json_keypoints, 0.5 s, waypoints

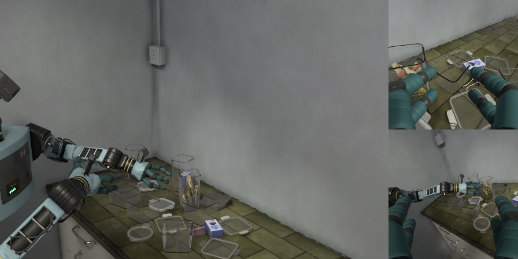R 409 -66 354, 0 99 -13, 93 -5 -36, 112, tips 19 -66 131, 19 66 131, -19 66 131, -19 -66 131. L 531 345 158, 93 -2 -36, 0 -100 4, 45, tips 19 31 131, 19 -31 131, -19 -30 131, -19 30 131. Camera 873 -1295 896, -13 94 -30, 99 14 0
{"right": {"points": [409.5, -184.5, 369.7, 347.8, -62.5, 377.3, 470.5, -68.6, 329.8], "thumb": [18.6, -65.8, 131.2], "index": [18.6, 65.7, 131.2], "middle": [-18.6, 65.7, 131.2], "ring": [-18.6, -65.7, 131.2]}, "left": {"points": [419.3, 347.2, 201.0, 531.2, 312.4, 159.5, 531.5, 377.3, 156.6], "thumb": [18.6, 30.6, 130.9], "index": [18.6, -30.6, 131.3], "middle": [-18.6, -30.5, 131.0], "ring": [-18.6, 30.4, 130.9]}}

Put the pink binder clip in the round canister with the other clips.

{"right": {"points": [410.3, -185.6, 369.2, 348.7, -63.7, 377.0, 471.4, -69.7, 329.6]}, "left": {"points": [529.0, 276.0, 233.7, 611.0, 256.8, 142.3, 593.7, 319.4, 136.8], "thumb": [18.6, 30.8, 131.0], "index": [18.6, -30.9, 131.4], "middle": [-18.6, -30.8, 131.1], "ring": [-18.6, 30.7, 130.9]}}
